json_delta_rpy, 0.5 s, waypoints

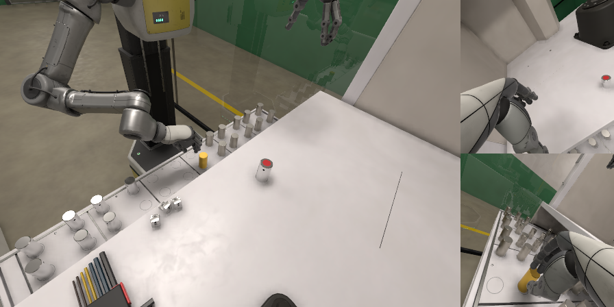R 511 -225 797, 7 30 -95, 42 86 30, 21, tips 15 31 135, 25 68 136, 7 69 136, -11 69 132. L 691 54 1211, 0 0 -100, -100 0 0, 104, tips 9 10 133, 25 -112 135, 6 -113 135, -11 -113 131. Camera 962 -581 1378, -40 56 -72, 73 68 12

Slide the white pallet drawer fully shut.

{"right": {"position": {"x": -58.2, "y": -31.6, "z": -43.3}, "rotation": {"roll": 14.7, "pitch": -5.7, "yaw": -15.9}, "grip": 0.00, "thumb": {"thumb_x": 1.1, "thumb_y": 11.2, "thumb_z": -2.4}, "index": {"index_x": -0.5, "index_y": -7.9, "index_z": -2.0}, "middle": {"middle_x": 0.0, "middle_y": -7.9, "middle_z": -1.5}, "ring": {"ring_x": 0.0, "ring_y": -4.7, "ring_z": -1.0}}, "left": {"position": {"x": 0.5, "y": 0.0, "z": -0.3}, "rotation": {"roll": 0.0, "pitch": -0.1, "yaw": 0.0}}}
